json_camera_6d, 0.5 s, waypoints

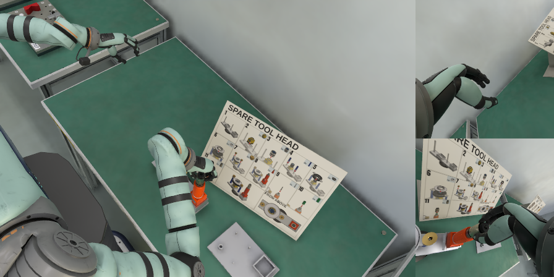R -20 109 963, -10 55 83, 99 4 9, 21, tips 13 22 105, 20 56 105, 5 55 105. L -247 -260 1055, 34 42 84, -83 56 6, 34, tips 13 -16 105, 20 -62 106, 5 -62 105. Base. Camera 1080, 10 -55 -83
{"right": {"position": [-0.020, 0.109, 0.963], "rotation": [-0.021, -0.834, 0.551, 0.995, 0.036, 0.094], "gripper": 0.021, "thumb": [0.013, 0.022, 0.105], "index": [0.020, 0.056, 0.105], "middle": [0.005, 0.055, 0.105]}, "left": {"position": [-0.247, -0.260, 1.055], "rotation": [0.446, 0.713, -0.541, -0.826, 0.561, 0.057], "gripper": 0.034, "thumb": [0.013, -0.016, 0.105], "index": [0.020, -0.062, 0.106], "middle": [0.005, -0.062, 0.105]}, "base": [0.000, 0.000, 0.000]}

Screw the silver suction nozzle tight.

{"right": {"position": [-0.019, 0.110, 0.964], "rotation": [-0.717, -0.617, 0.326, 0.691, -0.562, 0.455], "gripper": 0.029, "thumb": [0.013, 0.018, 0.105], "index": [0.020, 0.060, 0.105], "middle": [0.005, 0.060, 0.105]}, "left": {"position": [-0.247, -0.259, 1.055], "rotation": [0.446, 0.713, -0.540, -0.826, 0.560, 0.057], "gripper": 0.034, "thumb": [0.013, -0.016, 0.105], "index": [0.020, -0.062, 0.106], "middle": [0.005, -0.062, 0.105]}, "base": [0.000, 0.000, 0.000]}
